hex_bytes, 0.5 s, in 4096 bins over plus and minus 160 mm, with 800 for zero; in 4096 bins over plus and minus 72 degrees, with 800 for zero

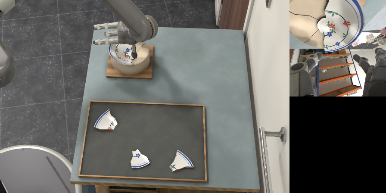R -90 1430 1419, -31 72 62, -95 -21 -23, 97, tips 0 -61 176, 30 114 165, 0 60 178, -30 114 165. Base. Camera 2359, 0 79 61, 100 0 0

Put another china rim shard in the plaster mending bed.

7D780F7D68008008005878007FA7FF8008337D48008008008008437CA800800800
